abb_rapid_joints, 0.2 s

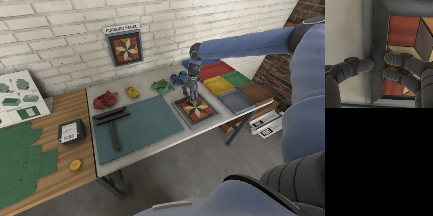R joints 97 53 -118 94 -67 3 -58, 766 -444 828, 0 1 -100, -99 -15 0, 18, tips 0 -21 159, 15 19 161, -15 19 160. Torso joints 721. Camera 131 -33 1535, 63 -21 -75, -31 -95 0
MoveAbsJ [96.9,53.0,-117.8,94.5,-67.1,2.7,-57.7], vmax, fine, tool0;
g_MoveTo 17.6;
Set_thumb [0.0,-21.4,159.2];
Set_index [15.2,18.6,160.6];
Set_middle [-15.2,18.8,159.9];
Set_torso [721.4];

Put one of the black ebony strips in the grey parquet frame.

MoveAbsJ [96.9,52.4,-118.0,94.6,-67.6,1.8,-57.1], vmax, fine, tool0;
g_MoveTo 2.6;
Set_thumb [0.0,-11.3,153.2];
Set_index [15.2,9.7,156.6];
Set_middle [-15.2,10.8,156.0];
